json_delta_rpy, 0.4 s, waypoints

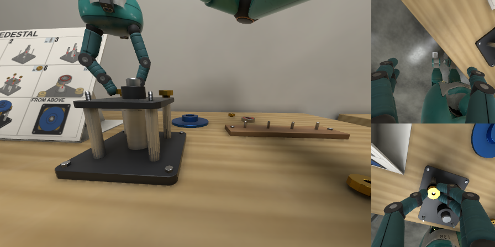R 427 -125 109, 0 0 -100, -41 -91 0, 16, tips 0 -18 145, 12 15 146, -12 16 147. L 331 149 178, 0 0 -100, 0 -100 0, 126, tips 0 75 145, 12 -74 147, -12 -74 147. Base. Camera 170 -60 102, 74 -62 -26, -65 -76 0

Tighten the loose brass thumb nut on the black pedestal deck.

{"right": {"position": {"x": 0.2, "y": -0.5, "z": 0.1}, "rotation": {"roll": 0.0, "pitch": 0.0, "yaw": -54.9}, "grip": 0.01, "thumb": {"thumb_x": 0.0, "thumb_y": 10.4, "thumb_z": -4.0}, "index": {"index_x": 0.0, "index_y": -8.0, "index_z": -2.7}, "middle": {"middle_x": 0.0, "middle_y": -10.8, "middle_z": -3.8}}, "left": {"position": {"x": -0.3, "y": 0.1, "z": 0.1}}, "base": {"forward": -0.1, "left": -0.1, "turn_left": 0.0}}
